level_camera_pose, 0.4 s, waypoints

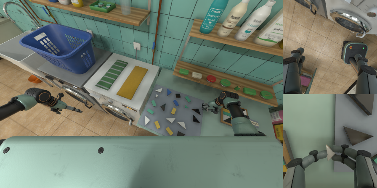R 560 768 286, 0 100 0, -93 0 37, 7, tips 0 -14 129, 12 11 131, -12 11 131. L -511 644 227, 0 100 0, 100 0 0, 126, tips 0 75 145, 12 -74 147, -12 -74 147. Base. Camera 801, 0 87 50, 100 0 0
R640692321500600500407500537007t500500500i500500500m500500500 L372661307500600500600500500126t500500500i500500500m500500500 B500500500

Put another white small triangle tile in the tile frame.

R650692305500600500433500574000t500503499i500498499m500498499
